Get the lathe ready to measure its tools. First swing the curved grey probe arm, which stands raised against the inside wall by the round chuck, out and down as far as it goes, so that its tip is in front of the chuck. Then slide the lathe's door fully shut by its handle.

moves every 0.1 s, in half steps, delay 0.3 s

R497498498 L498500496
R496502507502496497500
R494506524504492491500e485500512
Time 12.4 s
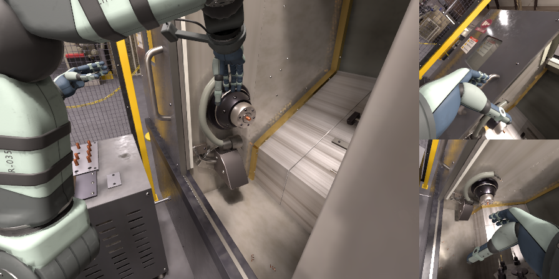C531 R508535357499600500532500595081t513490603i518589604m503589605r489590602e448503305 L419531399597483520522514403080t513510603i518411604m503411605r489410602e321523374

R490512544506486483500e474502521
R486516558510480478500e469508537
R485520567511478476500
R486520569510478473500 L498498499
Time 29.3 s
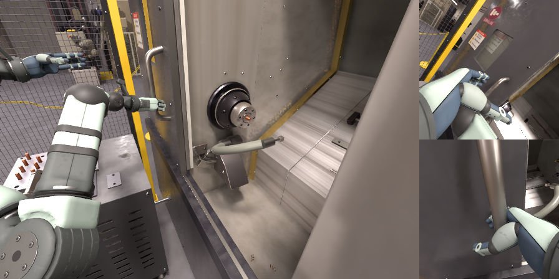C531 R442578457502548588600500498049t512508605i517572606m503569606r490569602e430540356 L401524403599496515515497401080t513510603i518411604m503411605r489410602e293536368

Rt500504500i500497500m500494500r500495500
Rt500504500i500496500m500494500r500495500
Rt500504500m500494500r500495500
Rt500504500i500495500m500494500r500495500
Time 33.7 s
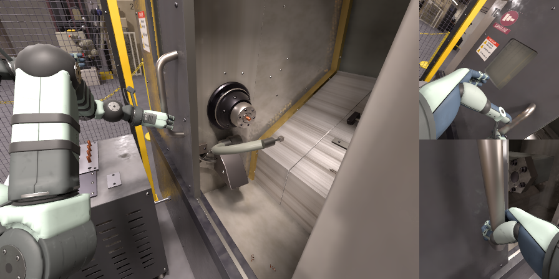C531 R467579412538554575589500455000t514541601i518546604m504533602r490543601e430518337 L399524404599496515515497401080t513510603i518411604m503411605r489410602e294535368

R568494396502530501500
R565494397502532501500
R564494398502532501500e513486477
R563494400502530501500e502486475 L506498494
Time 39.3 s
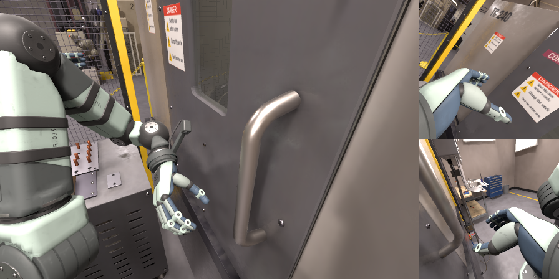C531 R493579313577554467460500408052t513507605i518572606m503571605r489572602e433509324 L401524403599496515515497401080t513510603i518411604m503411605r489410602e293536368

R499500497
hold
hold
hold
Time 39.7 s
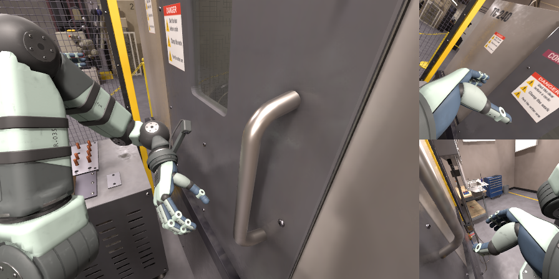C531 R493579313577554467460500408052t513507605i518572606m503571605r489572602e433509324 L401524403599496515515497401080t513510603i518411604m503411605r489410602e293536368

hold
hold
hold
hold
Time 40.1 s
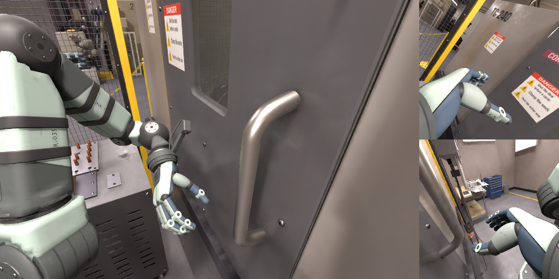C531 R493579313577554467460500408052t513507605i518572606m503571605r489572602e433509324 L401524403599496515515497401080t513510603i518411604m503411605r489410602e293536368

done
